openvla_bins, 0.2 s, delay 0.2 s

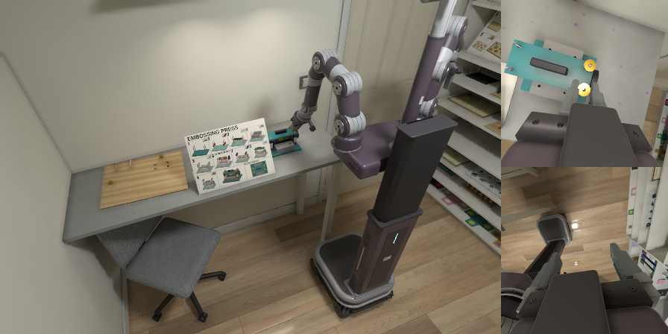R 982 -410 1587, 6 76 65, 94 -26 22, 94. L 254 -225 1729, -18 35 92, 90 -32 30, 24. Base. Camera 1094, -5 -76 -65

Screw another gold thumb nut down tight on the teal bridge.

128 128 128 128 128 128 254 128 129 129 128 128 128 1 128 128 128
